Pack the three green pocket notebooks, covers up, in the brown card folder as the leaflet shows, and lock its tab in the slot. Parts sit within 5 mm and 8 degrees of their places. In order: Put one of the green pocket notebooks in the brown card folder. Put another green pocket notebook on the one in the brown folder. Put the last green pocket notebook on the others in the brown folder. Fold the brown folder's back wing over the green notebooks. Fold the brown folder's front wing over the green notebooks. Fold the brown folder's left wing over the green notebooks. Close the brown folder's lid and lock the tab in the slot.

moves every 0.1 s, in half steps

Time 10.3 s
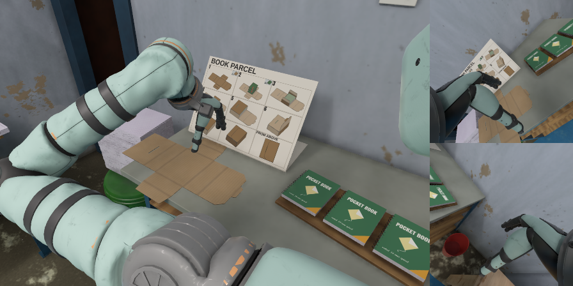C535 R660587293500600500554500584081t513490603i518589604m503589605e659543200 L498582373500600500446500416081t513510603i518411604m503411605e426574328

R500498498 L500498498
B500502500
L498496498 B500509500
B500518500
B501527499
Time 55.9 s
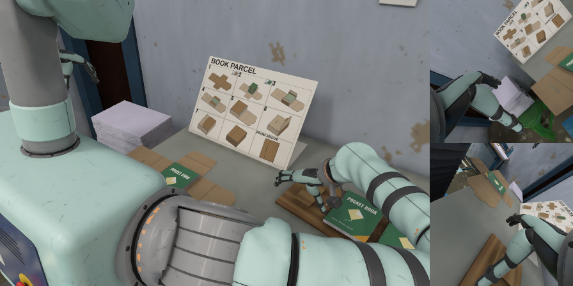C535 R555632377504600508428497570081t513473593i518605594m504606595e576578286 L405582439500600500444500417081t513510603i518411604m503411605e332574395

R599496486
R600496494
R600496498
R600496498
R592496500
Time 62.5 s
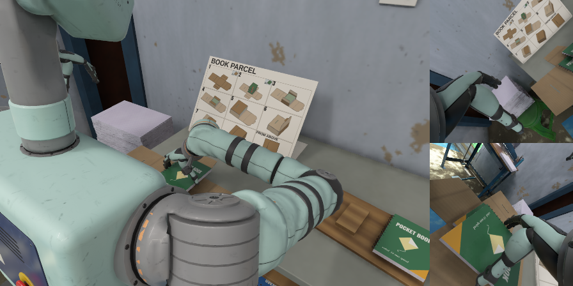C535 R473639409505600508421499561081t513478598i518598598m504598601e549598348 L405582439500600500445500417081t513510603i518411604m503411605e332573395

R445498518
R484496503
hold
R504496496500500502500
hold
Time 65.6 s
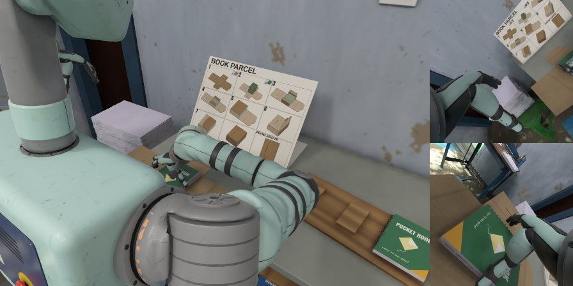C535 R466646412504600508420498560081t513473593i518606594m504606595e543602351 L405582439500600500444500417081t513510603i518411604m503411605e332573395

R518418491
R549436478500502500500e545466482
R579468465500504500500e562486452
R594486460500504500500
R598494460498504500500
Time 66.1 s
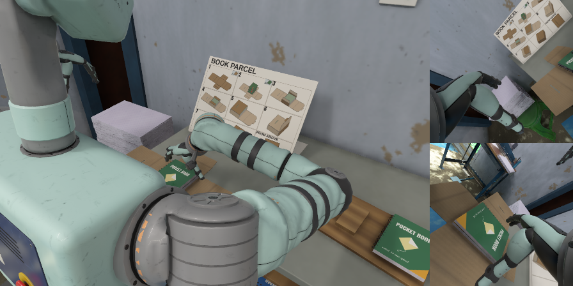C535 R482633405504599509421498562081t513473593i518606594m504606595e556595343 L405582439500600500444500417081t513510603i518411604m503411605e332574395

R596496460498504500500
R596498460498504500500
R596498460498504500500
R598498460498506500500
R598496460
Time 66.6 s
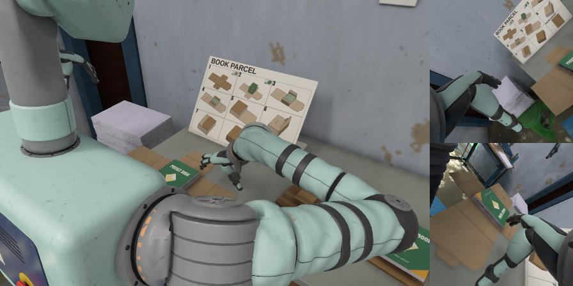C535 R508633395504600508424498565081t513473593i518605594m504606595e570590320 L405582439500600500444500417081t513510603i518411604m503411605e332574395

R598496460500504500500
R596498460500504500500
R596498460498504500500
R596496460498504498500
R596496460500504498500
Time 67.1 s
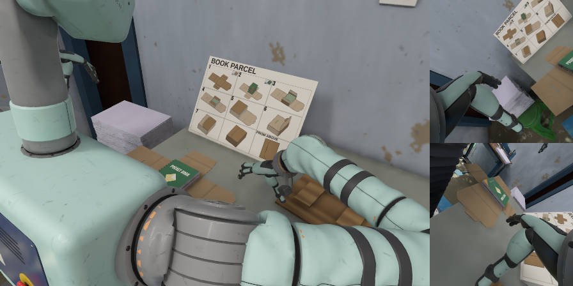C535 R532632385504600508426498567081t513473593i518605594m504606595e576582298 L405582439500600500444500417081t513510603i518411604m503411605e332574395

R596496462500506500500
R594498462
R594498460498504500500
R594496462
R594496462
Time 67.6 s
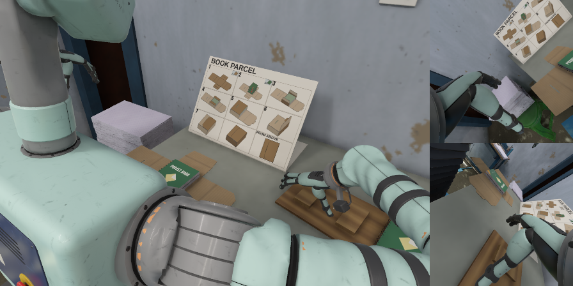C535 R561632373504600508429497570081t513473593i518605594m504606595e575576284 L405582439500600500444500417081t513510603i518411604m503411605e332574395

R596496462
R596498462
R594498464
R594496464
R594498462
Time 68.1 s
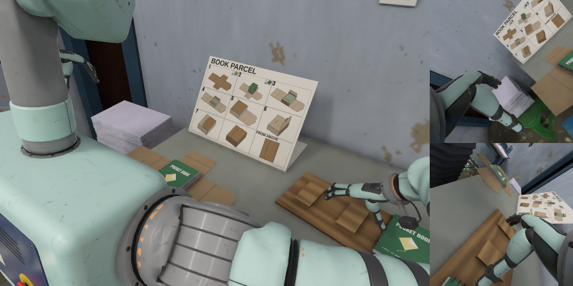C535 R587632363504600508429497570081t513473593i518605594m504606595e575576280 L405582439500600500444500417081t513510603i518411604m503411605e332574395

R594498462
R594498464
R595496464
R587496467
R551498480
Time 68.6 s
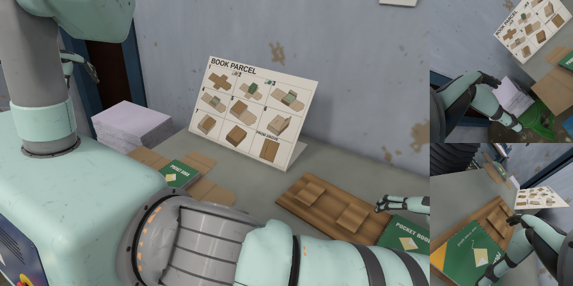C535 R613631353504600509429497570081t513473593i518605594m504606595e576579288 L405582439500600500444500417081t513510603i518411604m503411605e332574395

R514498495
R500496500
hold
R498504500e498514504
R498534502e494536510
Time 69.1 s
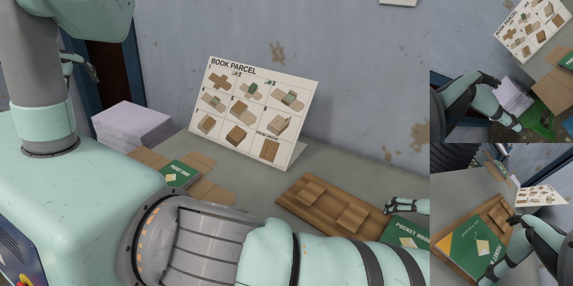C535 R615632352505600508429498570081t513473593i518605594m504606595e576581290 L405582439500600500444500417081t513510603i518411604m503411605e332574395

R498564502e489546516
R498556502500500498500
R498532500
R498514498
R498506498
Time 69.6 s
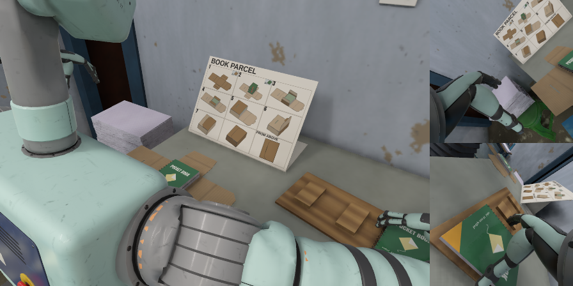C535 R615644352505600508429498570081t513473593i518605594m504606595e574588293 L405582439500600500444500417081t513510603i518411604m503411605e332574395

R498502498
hold
hold
Rt500504503i500494504m500495504
hold
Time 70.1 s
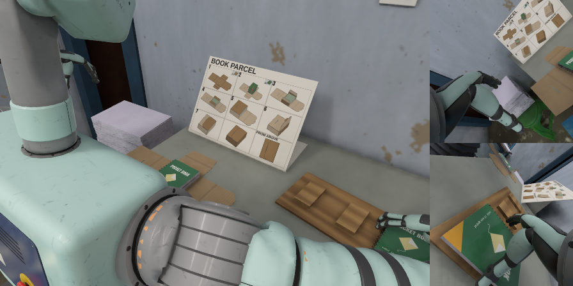C535 R615645352505600508429498570081t513474594i518603596m504604596e574589293 L405582439500600500444500417081t513510603i518411604m503411605e332574395

Ri500494504m500495504
Rt500503502i500495504m500495504
Ri501500500m500495504
Rt500497498i500500499m500494503
Rt500501500i500494502m500498500
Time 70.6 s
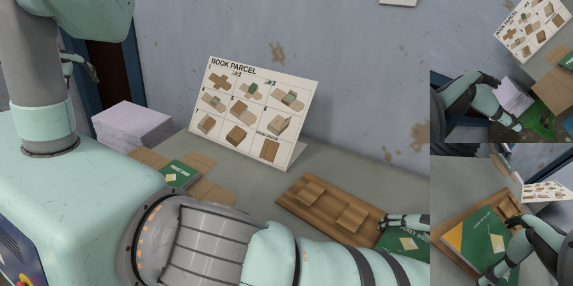C535 R615645352505600508429498570081t513476595i518600597m504598601e574589293 L405582439500600500445500417081t513510603i518411604m503411605e332574395

Rt500507504i500490505m500497500
Rt500514507i500487506m500494501
Rt500515507i500488505m500493501
hold
Ri499488504
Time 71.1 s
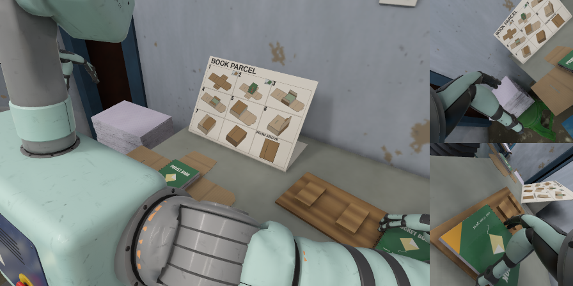C535 R615644352505600508429499570081t513478597i518597600m504597601e574589293 L405582439500600500444500417081t513510603i518411604m503411605e332574395

R498494498
R494474500m500493502
R488444504
R466438511
R431462523
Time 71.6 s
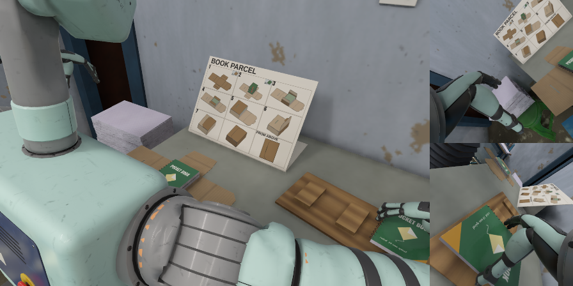C535 R610635355506600507429499570081t514479598i517598599m503598601e575584288 L405582439500600500444500417081t513510603i518411604m503411605e332574395

R409486532t499511504i500487505m500491502
R403496534
R403498534
R403498534e498494490
R401500536t498510504
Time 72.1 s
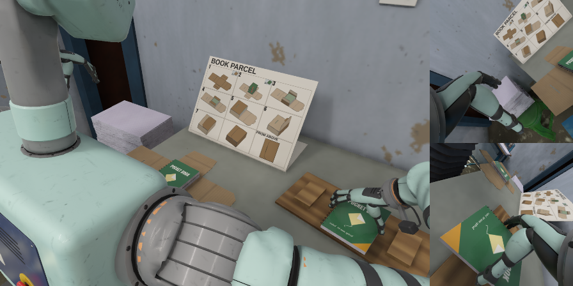C535 R584635364506600507429500570081t514479598i518598600m503598601e574582280 L405582439500600500445500417081t513510603i518411604m503411605e332574395

R401498536
R403498534
R403498534
R403500536
R403498536
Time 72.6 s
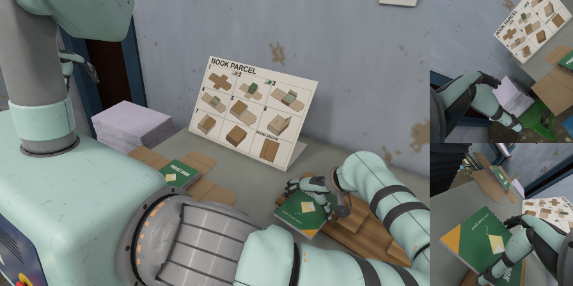C535 R557636375506600507429499570081t513479598i518597600m503597601e574585284 L405582439500600500445500417081t513510603i518411604m503411605e332573395

R403498536500496502500
R405496536
R405496536502496500500t499509503m501490502
R405498534502494500500
R405498534
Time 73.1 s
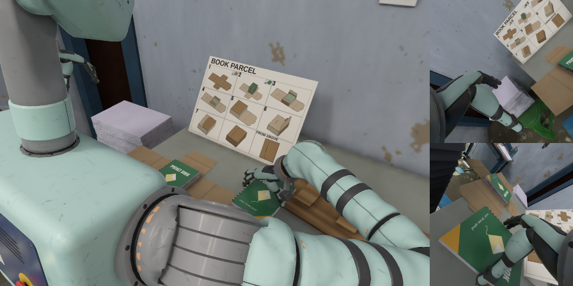C535 R531636386506600507426499567081t514479598i518597600m504597601e573591299 L405582439500600500445500417081t513510603i518411604m503411605e332573395

R405496534500496502500
R405496534502496502500
R405498534502496500500
R405496534500496500500
R407496534500496500500
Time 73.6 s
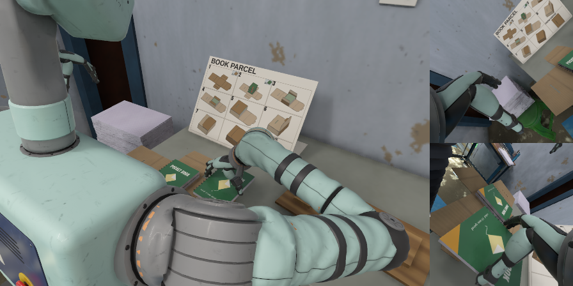C535 R504637396505600507424500565081t514479598i518597600m504597601e567598320 L405582439500600500445500417081t513510603i518411604m503411605e332573395

R407498534502494500500t497508503i499488504m500489503
R407498534
R407496534502496502500
R407496534502496502500
R407498534502496500500e431514567
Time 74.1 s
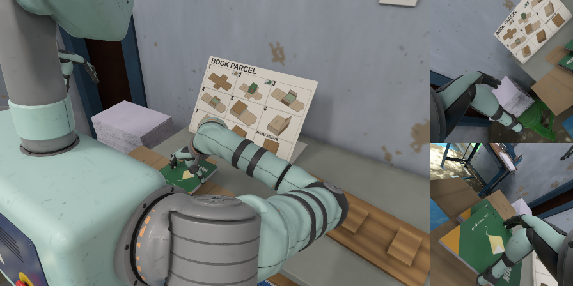C535 R478637407505600507421499562081t513479598i518597600m504597602e553601342 L405582439500600500445500417081t513510603i518411604m503411605e332573395

R407498534502496500500t499507502e427512565
R429496527e442506548
R468494511
R494496500500498502500
R504498496
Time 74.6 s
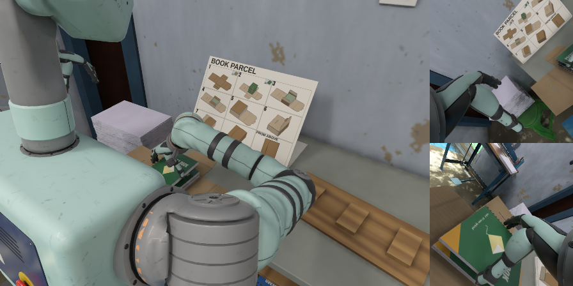C535 R466637412505600507420499560081t514479598i518597600m504597602e541603352 L405582439500600500445500417081t513510603i518411604m503411605e332574395

hold
R502496498502500500500
hold
hold
R502504496494500506500
